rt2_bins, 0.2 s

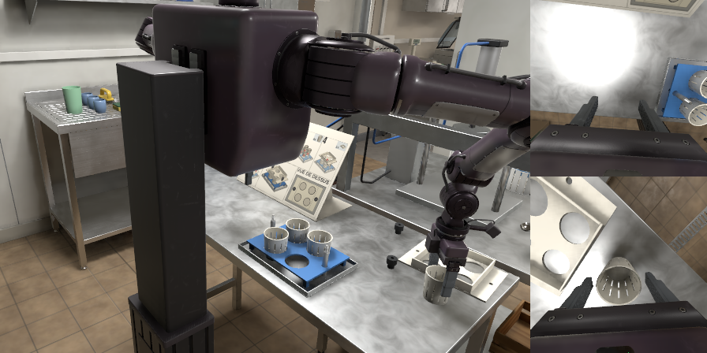R 438 -299 916, 0 0 -100, -70 -71 0, 90. L 291 292 1011, 0 0 -100, 1 -100 0, 70. Base. Camera -417 -620 1501, 61 69 -39, 76 -65 4

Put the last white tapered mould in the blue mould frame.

0 128 129 126 128 128 128 46 128 128 128 128 128 128 93 128 128 128
